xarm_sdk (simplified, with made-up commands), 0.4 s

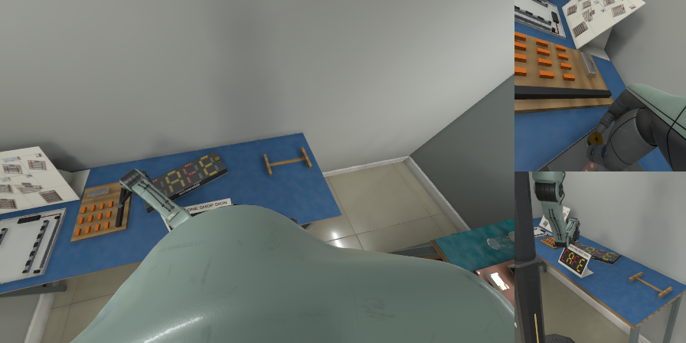R 590 455 57, 0 1 -100, 72 70 1, 11, tips 20 36 149, 21 77 151, 8 54 83, -13 51 75. Base. Camera 95 -18 863, 50 -14 -86, -26 -96 0
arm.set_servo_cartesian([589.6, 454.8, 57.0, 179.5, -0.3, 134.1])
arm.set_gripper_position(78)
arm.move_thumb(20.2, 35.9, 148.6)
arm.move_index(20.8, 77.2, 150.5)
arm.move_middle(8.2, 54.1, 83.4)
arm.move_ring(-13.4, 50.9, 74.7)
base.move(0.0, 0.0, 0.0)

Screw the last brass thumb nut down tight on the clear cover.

arm.set_servo_cartesian([589.3, 454.6, 56.8, 179.6, -0.3, 134.1])
arm.set_gripper_position(110)
arm.move_thumb(9.5, 33.6, 148.0)
arm.move_index(30.8, 78.3, 149.9)
arm.move_middle(8.2, 54.0, 83.1)
arm.move_ring(-13.4, 50.9, 73.9)
